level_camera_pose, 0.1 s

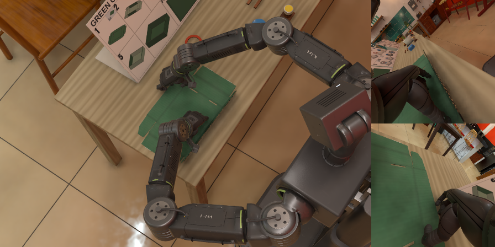R -166 1703 782, 18 98 2, -98 18 -9, 31, tips 13 10 91, 12 71 93, 5 37 62, -8 34 55, -18 33 50. L -87 1700 625, 0 100 0, -59 0 -81, 64, tips 13 13 101, 13 -91 103, 5 -37 63, -9 -34 56, -18 -33 50. Base. Camera 1709, -7 93 36, 100 8 0
R458926445518598502402518491031t500500500i500500500m500500500r500500500l500500500 L478925406500600500441500419064t500500500i500500500m500500500r500500500l500500500 B500500500

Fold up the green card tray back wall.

R459925445519598502402519490029i501495500r501500500 L478928406500600500441500419049t501493502i501510503
